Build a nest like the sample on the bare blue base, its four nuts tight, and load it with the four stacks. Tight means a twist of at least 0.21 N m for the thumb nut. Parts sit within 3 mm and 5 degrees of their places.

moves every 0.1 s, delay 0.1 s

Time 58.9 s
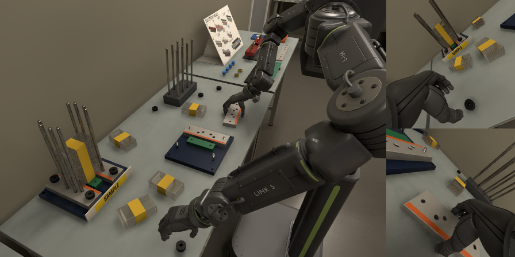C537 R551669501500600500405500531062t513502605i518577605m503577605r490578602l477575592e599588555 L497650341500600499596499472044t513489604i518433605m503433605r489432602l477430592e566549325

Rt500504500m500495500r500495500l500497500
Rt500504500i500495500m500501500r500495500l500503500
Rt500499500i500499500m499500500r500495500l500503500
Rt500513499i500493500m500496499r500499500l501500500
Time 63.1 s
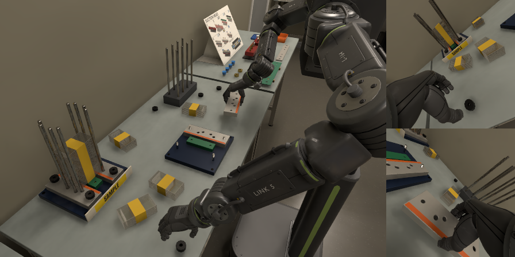C537 R549653501500600500403500524045t513511605i518568605m503569606r490568602l477567592e598580560 L497650341500600499596499472044t513489604i518433605m503433605r489432602l477430592e566549325

R486494477500486500500e478496492
R484497473500484501500e476497489
R483498473499483501500e476498488
R483498472499483501500e476497487
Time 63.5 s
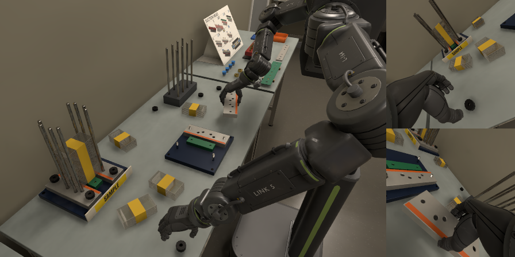C537 R544651493500600501400500509045t513511605i518568605m503569606r490568602l477567592e592578558 L497650341500600499596499472044t513489604i518433605m503433605r489432602l477430592e566549325

R483499473499483500500e476497486
R483498471500483500500e475496484
R483497471500483500500e475495483
R482496471500484501500e475493482
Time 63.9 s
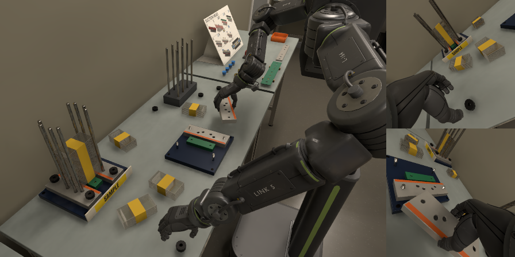C537 R538651483500600500401500489045t512510605i518568605m503569606r490568602l477567592e583577553 L497650341500600499596499472044t513489604i518433605m503433605r489432602l477430592e566549325

R483496471499484501500t502537488l500498500e475493482
R483496471499483501500e475492481
R483496471499483501500e475491480
R483496471500483501500
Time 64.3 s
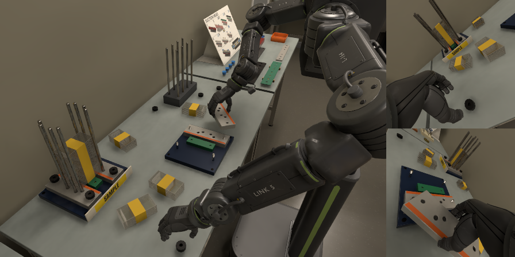C537 R531651473500600500405500469045t513510605i518568605m503569606r490568602l477566591e575575547 L497650341500600499596499472044t513489604i518433605m503433605r489432602l477430592e566549325

R483496472500483500500
R483497472500483500500
R483497471500483500500
R484498471499484501500e483497475
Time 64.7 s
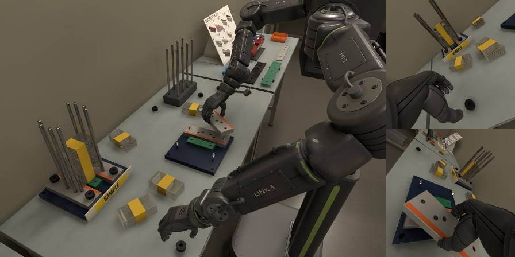C537 R525650463500600500413500450045t513511605i518568605m503569606r490568602l477566591e566572539 L497650341500600499596499472044t513489604i518433605m503433605r489432602l477430592e567549325

R484498471499484501500e486501476
R484498472499484501500e487501475
R484497473500483501500e485497473
R484496472500483501500e484494470
